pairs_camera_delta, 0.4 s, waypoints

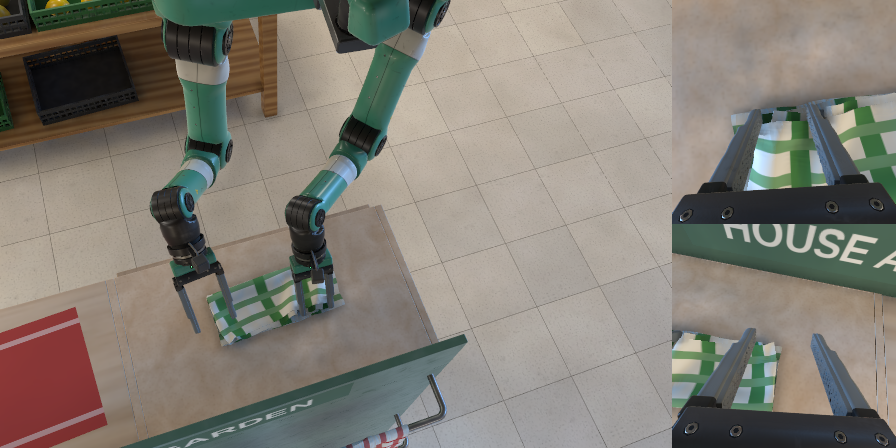R -236 184 1270, 24 89 38, -90 35 -26, 62. L -42 175 1402, 7 80 60, -95 24 -21, 50. Base. Camera 2488, 8 -45 -89

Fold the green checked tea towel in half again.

R: position x=+16 y=+32 z=+63 rotation rx=-0.3 ry=+0.0 rz=+0.0 grip=-61 | L: position x=+2 y=+0 z=+3 rotation rx=+0.4 ry=+0.3 rz=-0.3 grip=-1 | base forward=+0 left=+0 turn_left=+0.0
